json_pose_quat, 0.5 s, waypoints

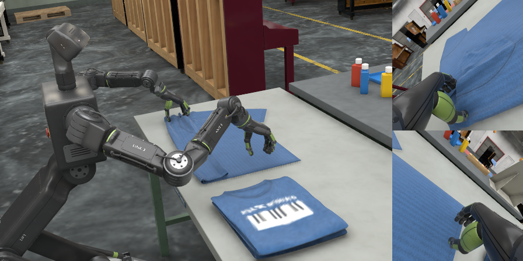R 618 -239 858, 1 1 -100, 100 0 1, 40, tips 15 19 124, 21 74 125, 4 75 125, -12 75 122, -28 77 109. L 483 335 817, -3 0 -100, -100 9 3, 63, tips 15 -12 125, 21 -89 125, 4 -90 125, -12 -86 121, -28 -88 109. Base. Camera -41 -1673 1611, 27 88 -39, 94 -33 -9
{"right": {"position": [0.618, -0.239, 0.858], "rotation": [0.000, -0.707, -0.707, -0.006], "gripper": 0.040, "thumb": [0.015, 0.019, 0.124], "index": [0.021, 0.074, 0.125], "middle": [0.004, 0.075, 0.125], "ring": [-0.012, 0.075, 0.122], "little": [-0.028, 0.077, 0.109]}, "left": {"position": [0.483, 0.335, 0.817], "rotation": [0.010, 0.676, -0.737, -0.008], "gripper": 0.063, "thumb": [0.015, -0.012, 0.125], "index": [0.021, -0.089, 0.125], "middle": [0.004, -0.090, 0.125], "ring": [-0.012, -0.086, 0.121], "little": [-0.028, -0.088, 0.109]}, "base": [0.000, 0.000, 0.000]}

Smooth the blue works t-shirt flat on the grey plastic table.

{"right": {"thumb": [0.016, 0.018, 0.124], "ring": [-0.013, 0.076, 0.123]}, "left": {"position": [0.479, 0.336, 0.815], "rotation": [0.012, 0.675, -0.737, -0.009], "gripper": 0.061, "thumb": [0.015, -0.011, 0.125], "index": [0.021, -0.085, 0.125], "middle": [0.004, -0.086, 0.125], "ring": [-0.012, -0.081, 0.121], "little": [-0.028, -0.083, 0.109]}}
